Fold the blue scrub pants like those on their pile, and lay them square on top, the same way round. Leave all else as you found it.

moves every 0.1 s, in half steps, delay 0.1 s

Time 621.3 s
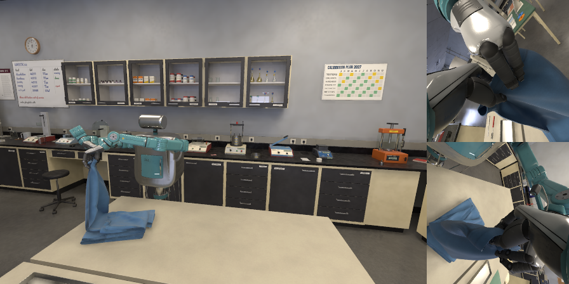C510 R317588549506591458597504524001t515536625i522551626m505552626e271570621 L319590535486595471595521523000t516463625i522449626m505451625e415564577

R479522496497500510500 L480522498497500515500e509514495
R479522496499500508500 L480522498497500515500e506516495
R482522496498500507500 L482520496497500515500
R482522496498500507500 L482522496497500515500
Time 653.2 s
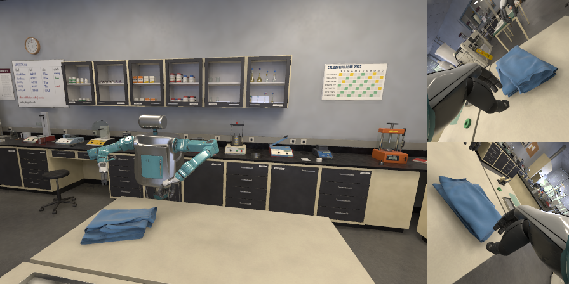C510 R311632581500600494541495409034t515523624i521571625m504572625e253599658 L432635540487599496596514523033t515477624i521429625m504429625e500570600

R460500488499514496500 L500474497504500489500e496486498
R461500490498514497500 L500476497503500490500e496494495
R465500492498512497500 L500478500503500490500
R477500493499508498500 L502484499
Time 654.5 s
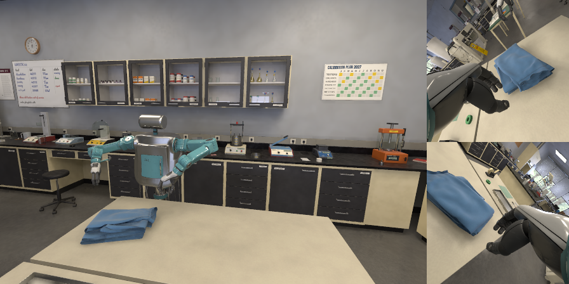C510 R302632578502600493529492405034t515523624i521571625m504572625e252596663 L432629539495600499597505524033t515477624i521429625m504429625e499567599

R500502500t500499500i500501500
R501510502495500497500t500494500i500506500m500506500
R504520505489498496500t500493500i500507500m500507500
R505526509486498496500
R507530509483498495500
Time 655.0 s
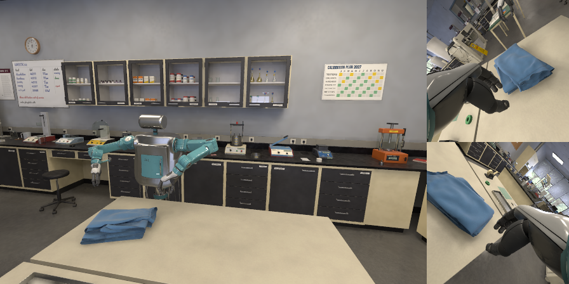C510 R302634579504599489530488405042t515519624i521576626m504576625e251596666 L432629539495600499597505524033t515477624i521429625m504429625e499567599

R507532509482500494500
R506536508482500494500
R506538508479498493500
R508538507477498493500
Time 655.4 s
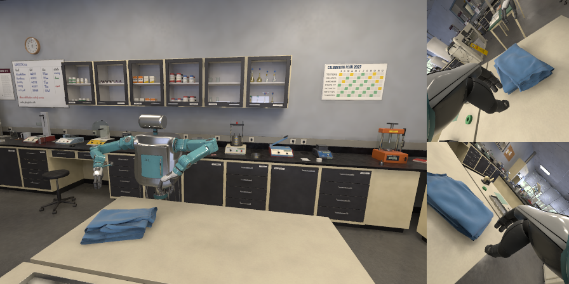C510 R304641580508597475529474408048t515516624i521578625m504578625e251597674 L432629539495600499597505524033t515477624i521429625m504429625e499567599

R508538507477498493500
R508540507478498492500
R509542505475498491500
R511542504475498491500
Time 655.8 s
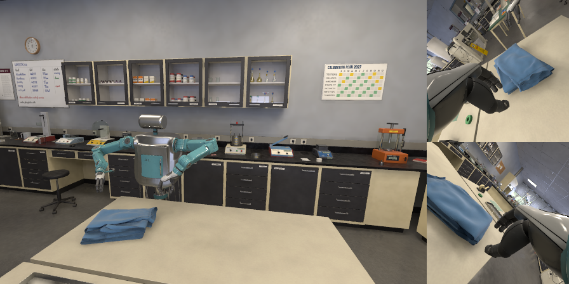C510 R306649581514590460529457414048t515516624i521578625m504578625e253602681 L432629539495600499597505524033t515477624i521429625m504429625e499567599

R511542504475498491500
R510540503474498493500
R508540504474498493500
R508540504475500491500
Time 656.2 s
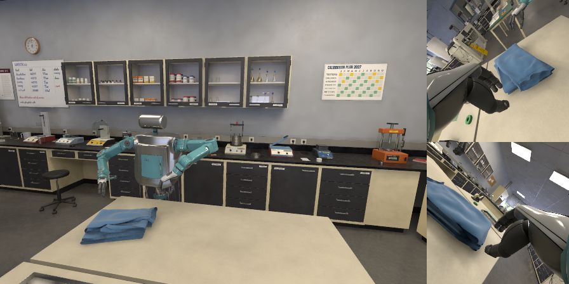C510 R308656581520582446527442423048t515516624i521578625m504578625e259614687 L432629539495600499597505524033t515477624i521429625m504429625e499567599

R508538501478500492500
R509536498479500493500
R508532497482500494500
R509532495483500495500
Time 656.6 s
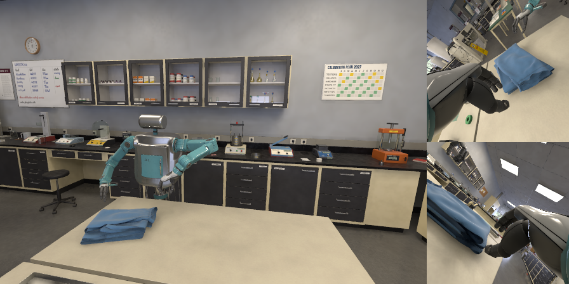C510 R310665581525569432524428435048t515516624i521578625m504578625e276633696 L432629539495600499597505524033t515477624i521429625m504429625e499567599

R509528493485498494500
R508526491485498494500
R508524491486500496500
R508524491488500497500
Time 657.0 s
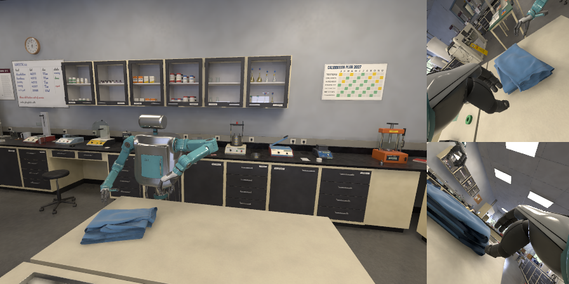C510 R312670579529561426522421443048t515516624i521578625m504578625e284639695 L432629539495600499597505524033t515477624i521429625m504429625e499567599

R505520491489500496500
R505518491489498496500
R507516492491500495500
R505512493492500496500e527518489
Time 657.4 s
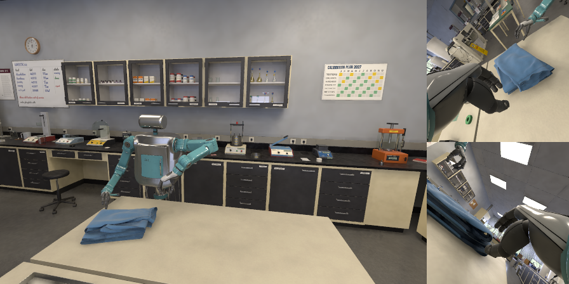C510 R314674577531552421519415451048t515516624i521578625m504578625e293645691 L432629539495600499597505524033t515477624i521429625m504429625e499567599

R503506495
hold
R500500500
hold
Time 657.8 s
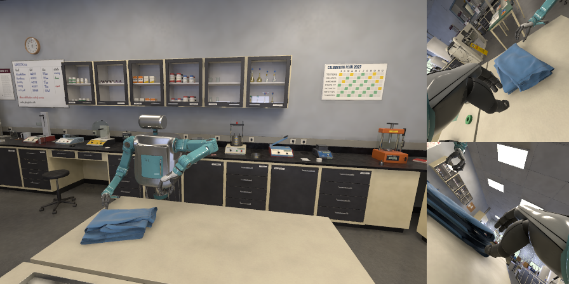C510 R314675576532550419518413453048t515516624i521578625m504578625e295646690 L432629539495600499597505524033t515477624i521429625m504429625e499567599

hold
R503502495
R506502488
R508502484
R508504481
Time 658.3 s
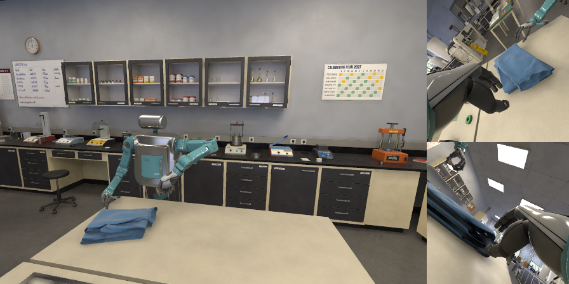C510 R315676575531550419518413453048t515516624i521578625m504578625e295647689 L432629539495600499597505524033t515477624i521429625m504429625e499567599

R508504478
R510502477
R510502477
R510502477
